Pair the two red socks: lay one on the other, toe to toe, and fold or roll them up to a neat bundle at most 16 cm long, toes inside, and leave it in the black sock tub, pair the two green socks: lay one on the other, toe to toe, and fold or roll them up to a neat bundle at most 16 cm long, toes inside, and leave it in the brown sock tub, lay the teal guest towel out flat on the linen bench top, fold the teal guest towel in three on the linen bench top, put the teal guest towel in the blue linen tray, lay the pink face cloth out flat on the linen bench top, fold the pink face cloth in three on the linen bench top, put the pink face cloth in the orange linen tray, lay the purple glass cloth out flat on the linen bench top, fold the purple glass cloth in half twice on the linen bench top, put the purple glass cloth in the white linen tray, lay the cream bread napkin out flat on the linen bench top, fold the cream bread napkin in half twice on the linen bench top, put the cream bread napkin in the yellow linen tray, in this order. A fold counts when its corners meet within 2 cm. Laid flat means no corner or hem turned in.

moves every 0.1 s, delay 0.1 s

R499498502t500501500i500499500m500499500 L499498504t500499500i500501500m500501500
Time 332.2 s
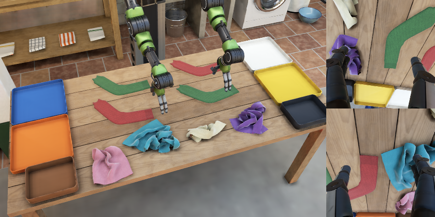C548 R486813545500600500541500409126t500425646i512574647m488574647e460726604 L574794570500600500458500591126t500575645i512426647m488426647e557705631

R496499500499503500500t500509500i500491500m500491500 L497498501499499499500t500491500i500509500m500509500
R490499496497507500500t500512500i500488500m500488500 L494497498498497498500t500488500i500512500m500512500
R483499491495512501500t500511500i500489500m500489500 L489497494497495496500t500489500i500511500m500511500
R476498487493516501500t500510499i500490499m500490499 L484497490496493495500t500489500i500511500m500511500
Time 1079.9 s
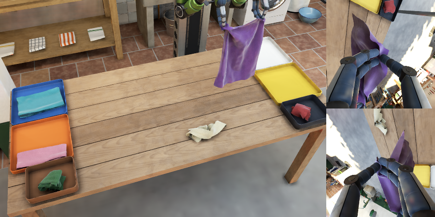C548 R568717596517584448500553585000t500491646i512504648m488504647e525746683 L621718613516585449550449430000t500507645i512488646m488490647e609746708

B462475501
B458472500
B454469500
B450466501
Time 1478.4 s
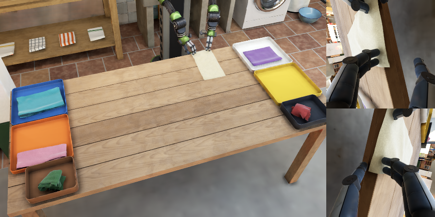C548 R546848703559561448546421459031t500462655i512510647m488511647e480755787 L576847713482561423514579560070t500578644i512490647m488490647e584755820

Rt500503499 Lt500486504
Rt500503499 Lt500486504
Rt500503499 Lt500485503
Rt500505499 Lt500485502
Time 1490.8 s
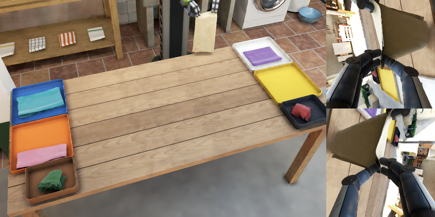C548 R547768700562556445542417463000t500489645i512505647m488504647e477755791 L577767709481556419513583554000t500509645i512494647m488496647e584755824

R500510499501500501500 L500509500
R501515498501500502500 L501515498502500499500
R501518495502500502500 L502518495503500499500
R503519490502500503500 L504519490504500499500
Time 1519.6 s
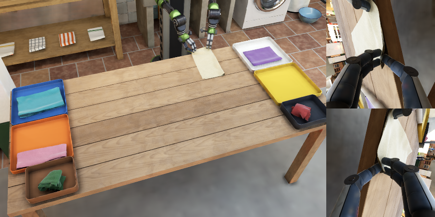C548 R546843704559561447546421460000t500496644i512510647m488509647e475768794 L576842713483562423514579560000t500509646i512494647m488496647e584768828

hold
hold
Rt500495501i500503500m500503500
Rt500497500
Rt500492503
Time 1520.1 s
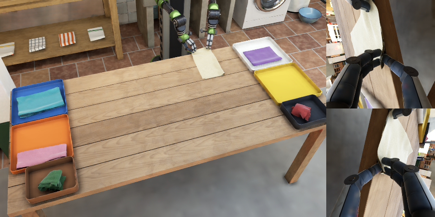C548 R546844704559561447546421460000t500495644i512510647m488510647e475768794 L576843714482562423514579560000t500509646i512494647m488496647e584768828

Rt500492503i500503500m500503500
Rt500492503m500503500
Rt500492503
Rt500491503
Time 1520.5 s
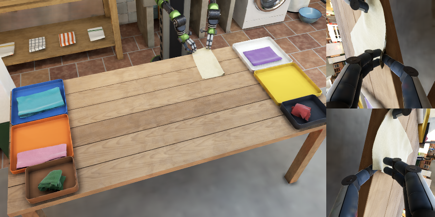C548 R546844704559561447546421460008t500488646i512514647m488513647e475768794 L576843714482562423514579560000t500509646i512494647m488496647e584768828

hold
Rt500491502
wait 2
R498497505
R497490508501500501500
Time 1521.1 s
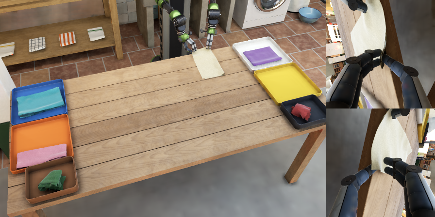C548 R546843704559561447546421460011t500486646i512514647m488515647e475768794 L576843714482562423514579560000t500509646i512494647m488496647e584768828

R497480508502501502500t500491502
R499470504503503503500t500491502
R501464501505505505500t500491502
R502462498506507506500t500491501
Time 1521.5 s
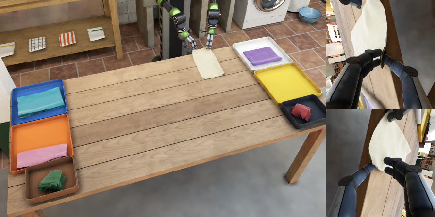C548 R545838706558563448546422458021t500477649i512514647m488515647e474768796 L576843714482562423514579560000t500509646i512494647m488496647e584768828

R503464491507507507500t500491501
R504468484507507507500t500491501
R504474478507507506500t500491501
R504479476506506505500t500491500
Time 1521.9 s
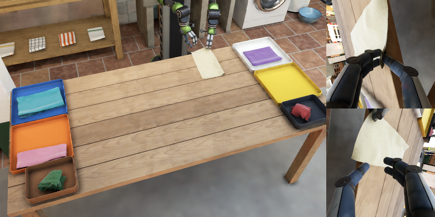C548 R546827703549570449548429449032t500465651i512514647m488515647e476768793 L576843714482562423514579560000t500509646i512494647m488496647e584768828

R504485478505505504500t500491500
R503489483t500491500
R502493489502502502500t500491499
R500496495t500491499
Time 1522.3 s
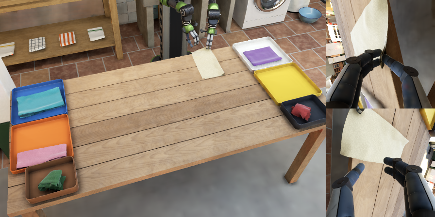C548 R547822696542576450549435442043t500454651i512515647m488515647e482768784 L576843714482562423514579560000t500509646i512494647m488496647e584768828

Rt500491499
Rt500491499
Rt500491498
Rt500491498
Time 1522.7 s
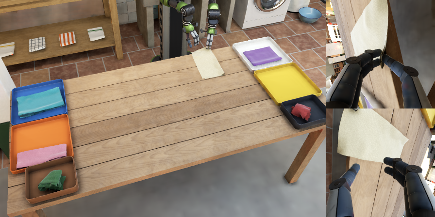C548 R547821695541576450549436441054t500444650i512515647m488515647e483768783 L576843714482562423514579560000t500509646i512494647m488496647e584768828

R501499500t500493496
R506497495t500503497
R513494488499499500500
R522490478499498499500t500509499
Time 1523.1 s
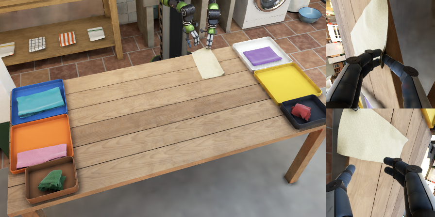C548 R548821694541576450549436441061t500436647i512515647m488515647e484768782 L576843714482562423514579560000t500509646i512494647m488496647e584768828

R530487471499498499500t500510500
R535485466499497499500t500511500
R537484465t500511500
R537483464499497499500t500511500
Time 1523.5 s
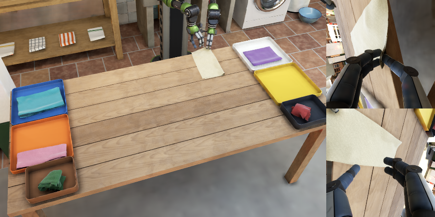C548 R556818686543576451549435443049t500448646i512515647m488515647e490766773 L576843714483562423514579560000t500509646i512494647m488496647e584768828

R537482464499497499500t500511500
R537483464499497499500t500511500
R538483464499497499500t500512500
R538484464499497499500t500512500
